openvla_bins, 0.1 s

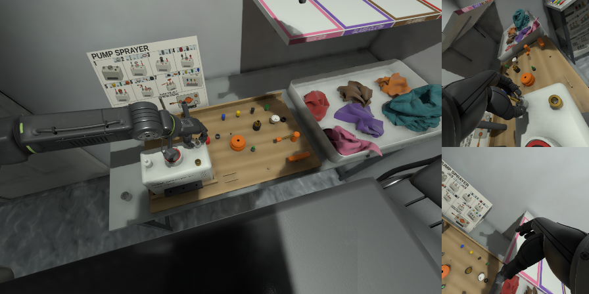R 140 -322 356, 0 48 88, -26 -85 46, 81, tips 13 -10 103, 18 89 104, 3 89 105, -11 90 102, -24 88 86. L -76 -17 572, 4 47 88, -81 53 -25, 21, tips 13 -22 105, 20 -56 106, 5 -56 105, -8 -33 54, -18 -34 47. Base. Head -15 61. Camera 682, 0 -48 -88

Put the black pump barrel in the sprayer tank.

128 128 128 128 128 128 255 128 128 128 128 128 128 128 128 128 128 128 128 128 128 128 127 124 121 128 129 130 67 128 128 128 128 128 128 128 128 128 128 128 128 128 128 128 128 128 128 128 128
